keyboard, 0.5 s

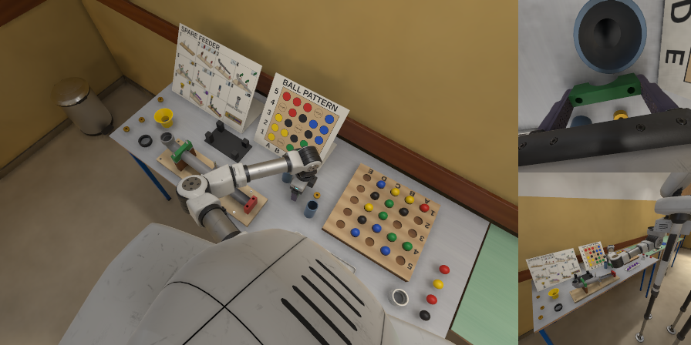R 148 984 437, 0 100 0, 53 0 85, 90. Base. Camera 1770, -1 89 46, 100 1 0

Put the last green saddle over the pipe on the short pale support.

> a38 r94 w4 x10
